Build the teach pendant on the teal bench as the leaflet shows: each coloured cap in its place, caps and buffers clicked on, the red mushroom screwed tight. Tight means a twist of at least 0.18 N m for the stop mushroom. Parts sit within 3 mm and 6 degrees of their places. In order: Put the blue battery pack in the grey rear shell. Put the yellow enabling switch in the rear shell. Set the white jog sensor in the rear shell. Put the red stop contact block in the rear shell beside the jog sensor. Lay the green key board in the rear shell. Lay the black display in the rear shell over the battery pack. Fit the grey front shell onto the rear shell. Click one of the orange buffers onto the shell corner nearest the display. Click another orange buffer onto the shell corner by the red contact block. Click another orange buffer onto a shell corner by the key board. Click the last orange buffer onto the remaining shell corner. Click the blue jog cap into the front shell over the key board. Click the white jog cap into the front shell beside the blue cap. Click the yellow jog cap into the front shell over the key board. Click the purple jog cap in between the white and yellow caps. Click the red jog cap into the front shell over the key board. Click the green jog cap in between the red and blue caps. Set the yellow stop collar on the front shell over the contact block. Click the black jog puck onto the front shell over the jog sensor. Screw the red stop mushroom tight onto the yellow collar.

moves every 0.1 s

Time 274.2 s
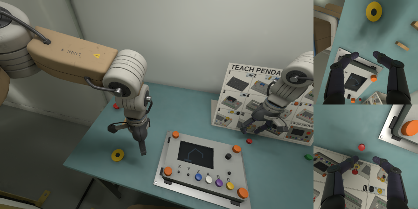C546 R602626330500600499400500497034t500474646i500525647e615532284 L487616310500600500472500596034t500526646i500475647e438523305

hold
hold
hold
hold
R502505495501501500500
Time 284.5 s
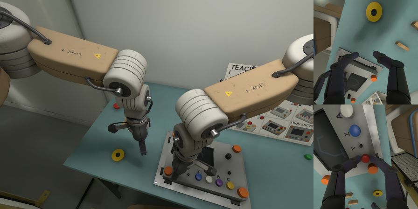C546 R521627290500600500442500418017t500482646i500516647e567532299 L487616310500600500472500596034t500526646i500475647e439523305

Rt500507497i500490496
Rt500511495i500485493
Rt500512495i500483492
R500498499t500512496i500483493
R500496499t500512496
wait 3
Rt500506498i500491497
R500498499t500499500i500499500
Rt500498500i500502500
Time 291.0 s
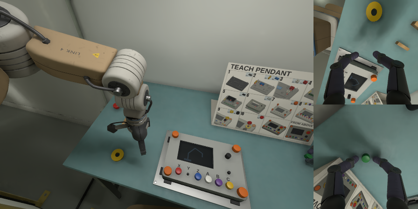C546 R658638309500600500429500430032t500476646i500524647e632543266 L486615310500600500472500596034t500526646i500475647e438523305

Rt500506500i500494500
R499498499t500506500i500494500
Rt500506500i500494500
Rt500503500i500497500
Rt500503499i500494498
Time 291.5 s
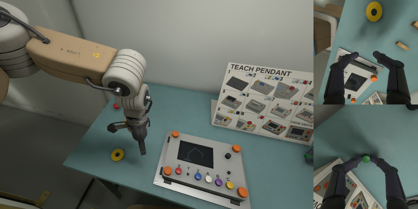C546 R658638309500600500429500430019t500483647i500518648e632543266 L486615310500600500472500596034t500526646i500475647e438523305

hold
R498497498t500503498
R497489498i500495498
R495480498
R484473496
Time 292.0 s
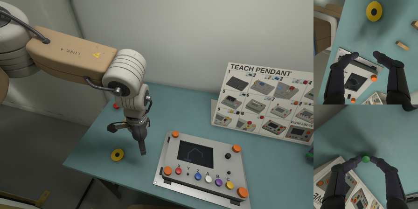C546 R657634309500600500429500430018t500483646i500517647e633541264 L486615310500600500472500596034t500526646i500475647e437523305

R472470494
R460476492
R451484491
R446490491
R447494491
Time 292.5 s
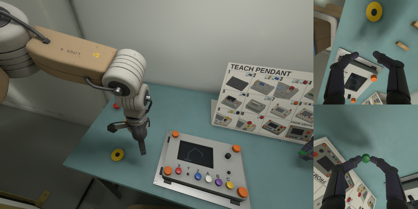C546 R637624306501600501429501430018t500483646i500517647e638536255 L486615310500600500472500596034t500526646i500475647e438523305

R445496491e498497505
R445497491e496495510
R445497490e491495516
R445497490e489492520
R444495491e485491525
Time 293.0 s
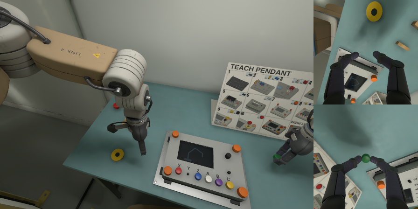C546 R609623301501600501429501430018t500483646i500517647e635533260 L486615310500600500472500596034t500526646i500475647e438523305

R444495491
R443497490
R445496490
R444496490e469493535
R444496491e462486536
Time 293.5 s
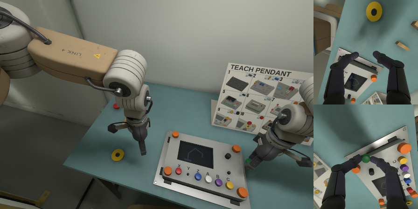C546 R580622297501600501429501430018t500483646i500517647e623530276 L487616310500600500472500596034t500526646i500475647e438523305

R445496491e458487534
R445496490
R445496490
R447496491
R447496491
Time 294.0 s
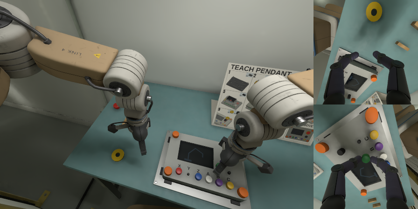C546 R552620292500600501429501430018t500483646i500517647e599526292 L487615310500600500472500596034t500526646i500475647e439523305

R447496491
R449498491e448499511
R455501492
R471505494
R487507497
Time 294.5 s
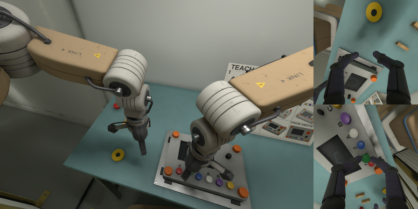C546 R529621288501600500429501430018t500483646i500517647e575526298 L487615310500600500472500596034t500526646i500475647e439523305

R497504499
R500501499
hold
hold
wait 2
R501499499
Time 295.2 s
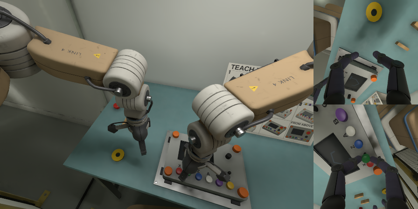C546 R528622288500600500429500430018t500483646i500517647e574528298 L487615310500600500472500596034t500526646i500475647e439523305

hold
R501499498
hold
hold
R500499499
R500500499t500506498i500492497
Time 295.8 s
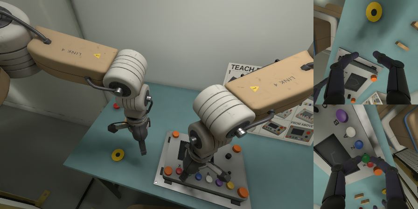C546 R528622288500600500429500430018t500483646i500517647e574528298 L487615310500600500472500596034t500526646i500475647e439523305

R501501499t500509497i500486495
R502502499t500511496i500483494
R502502499
R501504499t500511496i500484494
R501508499
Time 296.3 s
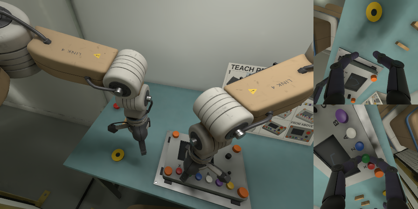C546 R529624288500600500429500430016t500483646i500516647e574529298 L487615310500600500472500596034t500526646i500475647e439523305

R500508499
R500504499
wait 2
Rt500506498i500491497
R500498499t500501500i500499500
Rt500498500i500502500
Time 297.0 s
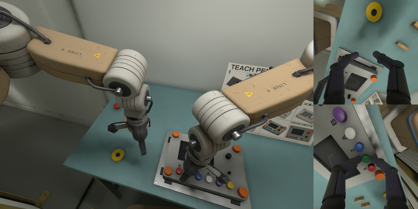C546 R529626288500600500429500430018t500483646i500518647e574531298 L487615310500600500472500596034t500526646i500475647e439523305

R500497499t500496500i500503500
R500491500t500492499i500507499
R502486502t500493500i500507500
R508489507i500505500
R513495512t500499500i500502500
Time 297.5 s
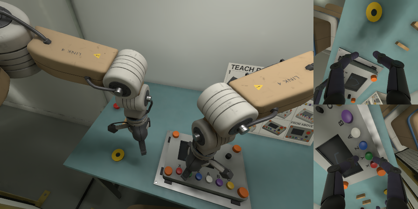C546 R532622291500600500429500430034t500474646i500525647e577528298 L487615310500600500472500596034t500526646i500475647e439523305

R510502510
R504508504
R500510500
R500511500
hold
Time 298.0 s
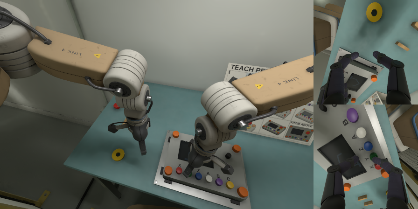C546 R533625293499600499429499429032t500475646i500524643e580530299 L487615310500600500472500596034t500526646i500475647e439523306

R502507501i500502504
R502500501i500502505
R500493499i500502505
R493493491i500501504
R486497484i500500501
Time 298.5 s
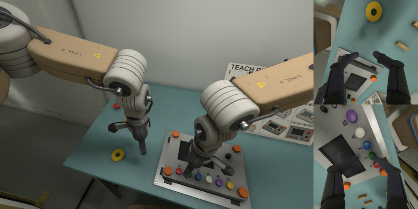C546 R531622291499600500429500430035t500475646i500527649e579529298 L487615310500600500472500596034t500526646i500475647e438523305

R488505486i500499499
R494512493
R499509497i500499498
hold
hold
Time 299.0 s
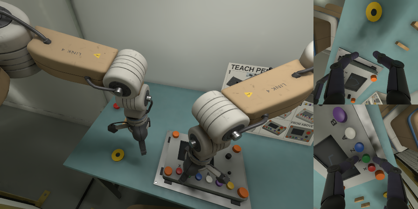C546 R529626288500600500429500430033t500475646i500525646e574532298 L487615310500600500472500596034t500526646i500475647e439523305

R500499499
Rt500505500i500496500
hold
Rt500505500i500496500
Rt500505500i500496500
Rt500504500i500496500
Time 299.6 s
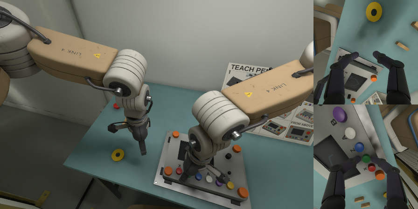C546 R529626288500600500429500430023t500481646i500520646e575532299 L487615310500600500472500596034t500526646i500475647e439523305

Rt500504500i500496500
Rt500500501i500500501
Rt500504498i500494498
Rt500508496i500488495
Rt500511495i500484493
Rt500510496i500485494
R500497499
R500496499
hold
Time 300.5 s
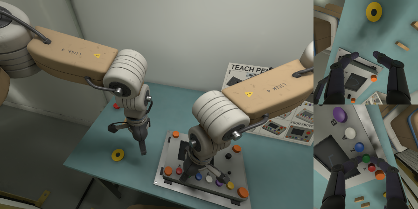C546 R529626288500600500429500430017t500484645i500517646e575532298 L487615310500600500472500596034t500526646i500475647e439523305

hold
Rt500508497i500489496 L490502499t500505500i500494500
R499498499t500503499i500496499 L479506499t500513500i500487500
R499498499t500499500i500501500 L467510499500501500500
R499496499t500497500i500503500 L459512500i500492500
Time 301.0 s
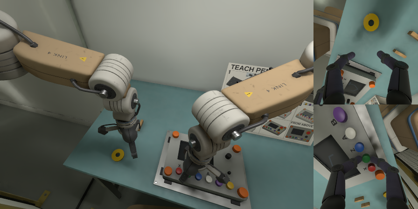C546 R529626288500600500429500430020t500483646i500519646e574532299 L477619310500600500473500596057t500538646i500464647e431525306

R500486499t500495500i500505500e502487498 L456513499500501500500
R500476498t500492500i500506500 L458513499500501500500
R500474499t500494500i500504500 L467510499500501500500
R501478499 L478506499
R501487500 L490502499
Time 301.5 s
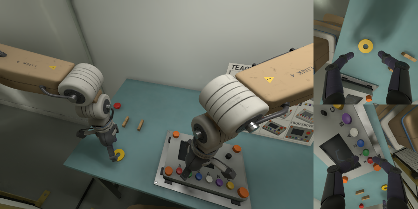C546 R529616289500600501429500430033t500475646i500524646e576524297 L460625310501600500474500597060t500539646i500462647e414528304

R501495499
hold
hold
L501507499
L501516499
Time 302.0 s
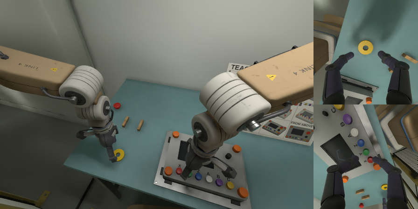C546 R529615289500600500429500430033t500475646i500525646e576523297 L460627310500600500474500597060t500539646i500462647e414530305

R500499499 L502524499
L502527499e507517504
L502522499
L501514499
L500506499
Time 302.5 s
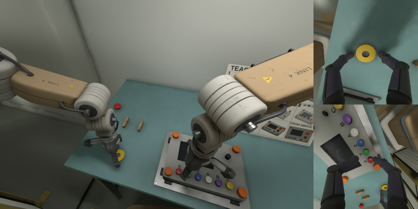C546 R529617289500600500429500430033t500475646i500525646e576524297 L460639310500600500474500597060t500539646i500462647e417539306

hold
L500500499
hold
Lt500495500i500505500
L501500499
Lt500495500
Lt500494500i500505500
Li500505500
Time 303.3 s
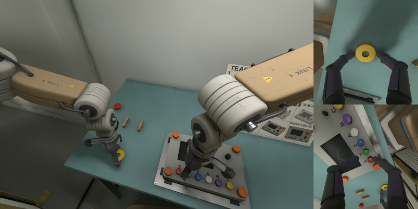C546 R529617289500600500429500430033t500475646i500525646e576524297 L460639311500600500474500597053t500535646i500465646e417539306

Lt500494499i500505500
Lt500494499i500505500
Lt500499500i500501500
Lt500496499i500506499
hold
L500499499
L502491500
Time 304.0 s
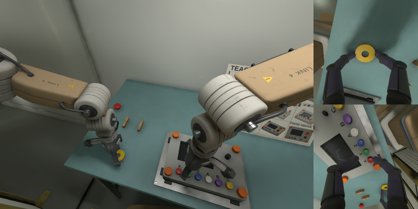C546 R529617289500600500429500430033t500475646i500525646e576524297 L461639310500600500474500597047t500531646i500467646e417539306

L506481503
L519473510500497500500
L533472517500494500500
L542475521499492501500
L546476524500492501500
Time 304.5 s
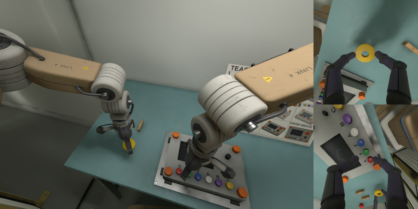C546 R529617289500600500429500430033t500475646i500525646e576524297 L475627319500600499466501594047t500531646i500467646e427532307

L546477524500492500500
L542479523500492500500
L533483518500493500500
L522488511501496499500
L511493505501498499500
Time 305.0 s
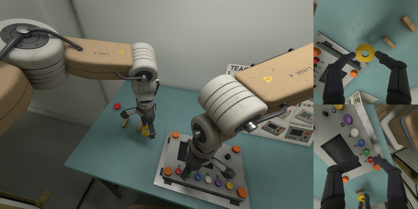C546 R529617289500600500429500430033t500475646i500525646e575524297 L492619328500600499456501590047t500531646i500467646e447529305

hold
hold
L499499499
hold
B500498493
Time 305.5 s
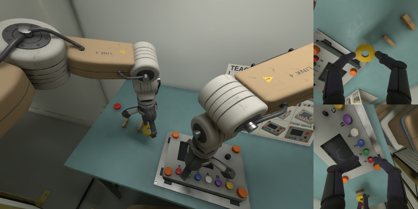C546 R529617289500600500429500430033t500475646i500525646e576524297 L493619329500600499455501589047t500531646i500467646e448529305

B499494480
B497490465
B496486452
B495482441
B494479433
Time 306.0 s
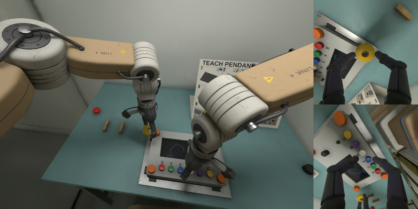C546 R529617288500600500429500430033t500475646i500525646e573524299 L493619329500600499455501589047t500531646i500467646e446529303

B493478427
B493478424
B493478424
B494479430
B495481438
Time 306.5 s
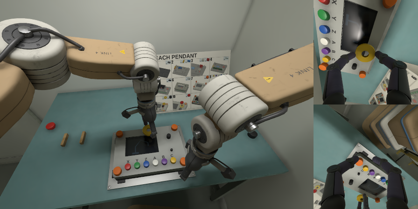C546 R529617289500600500429500430033t500475646i500525646e573524299 L492619329500600499455501589047t500531646i500467646e445529304

B496484447
B496488458
B498492473
B499496488
hold
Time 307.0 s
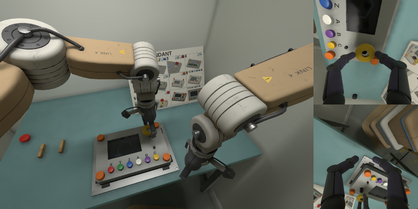C546 R529617289500600500429500430033t500475646i500525646e575524297 L492619329500600499455501589047t500531646i500467646e448529305

hold
hold
hold
L502502498
L504505498t500494499i500511498
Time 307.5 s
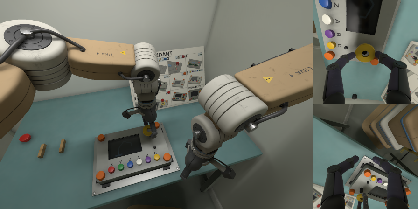C546 R529617289500600500429500430033t500475646i500525646e576524297 L493620329500600499455501589047t500531646i500467646e449530305

L504507498t500493499i500512498
L504508498
L503510498t500492499
L501511499
L500512499
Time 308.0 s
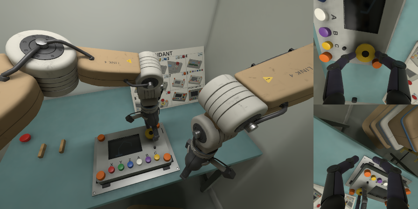C546 R529617289500600500429500430033t500475646i500525646e576524297 L495625329500600499455501589046t500530646i500468646e451533304

L499511499
hold
L499501498
hold
hold
